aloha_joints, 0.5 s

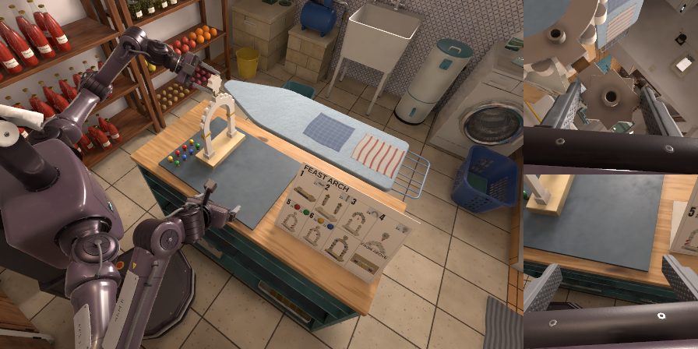R joints 59 105 -21 138 -61 25 -67, 412 -253 281, 58 41 -71, 57 -82 0, 110. L joints 88 49 -45 92 -70 -2 39, 638 154 385, 68 -57 -46, 67 24 70, 64. Torso joints 689. Base. Camera 253 -610 968, 39 44 -81, 80 -60 6
[1.530, 0.863, -0.785, 1.613, -1.226, -0.035, 0.677, 0.58, 1.035, 1.830, -0.372, 2.405, -1.064, 0.443, -1.174, 1.00, 0.689, 0.000, 0.000, 0.000]

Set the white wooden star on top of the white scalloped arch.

[1.514, 0.871, -0.785, 1.632, -1.215, -0.046, 0.685, 0.49, 1.035, 1.830, -0.372, 2.405, -1.064, 0.443, -1.174, 1.00, 0.689, 0.000, 0.000, 0.000]
